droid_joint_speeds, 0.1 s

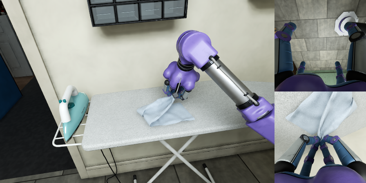R joints 24 2 104 37 -136 71, 645 -342 966, 33 -27 -90, 82 -39 42, 0, tips 0 -11 177, 12 3 178, 0 7 182, -9 -3 180. L joints -13 129 122 -81 70 -80, 444 405 1080, 0 0 -100, 0 -100 0, 195, tips 0 110 179, 110 0 179, 0 -110 179, -110 0 179. Camera 360 209 1357, 58 -63 -52, -76 -65 -7

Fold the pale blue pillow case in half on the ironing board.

[-0.31, 0.00, 0.29, 0.14, -0.18, 1.24, 1.00, 0.000, 0.000, 0.000, 0.000, 0.000, 0.000, 0.000, 0.000, 0.000, 0.000, 0.000, 0.000, 0.00, 0.00, 0.00, 0.00, 0.00, 0.00, 0.00, 0.000, 0.000, 0.000, 0.000, 0.000, 0.000, 0.000, 0.000, 0.000, 0.000, 0.000, 0.000]
